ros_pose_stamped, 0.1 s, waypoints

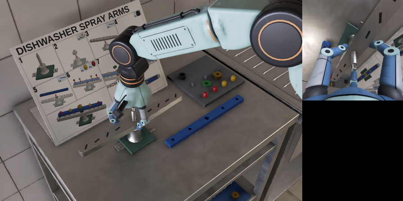R 485 321 79, 1 1 -100, 97 23 1, 63, tips 0 -21 149, 40 29 147, -40 29 147. Camera -116 537 775, 66 -29 -70, -42 -91 -2
pose: {position: {x: 0.4848, y: 0.3213, z: 0.0790}, orientation: {x: 0.622, y: 0.783, z: 0.006, w: 0.002}}
gripper: {position: 0.0635}
thumb: {thumb_x: 0.0000, thumb_y: -0.0206, thumb_z: 0.1486}
index: {index_x: 0.0397, index_y: 0.0293, index_z: 0.1466}
middle: {middle_x: -0.0395, middle_y: 0.0295, middle_z: 0.1467}

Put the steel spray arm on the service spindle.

pose: {position: {x: 0.4911, y: 0.3217, z: 0.0769}, orientation: {x: 0.620, y: 0.785, z: 0.000, w: -0.001}}
gripper: {position: 0.0905}
thumb: {thumb_x: 0.0000, thumb_y: -0.0450, thumb_z: 0.1466}
index: {index_x: 0.0532, index_y: 0.0341, index_z: 0.1465}
middle: {middle_x: -0.0530, middle_y: 0.0342, middle_z: 0.1467}
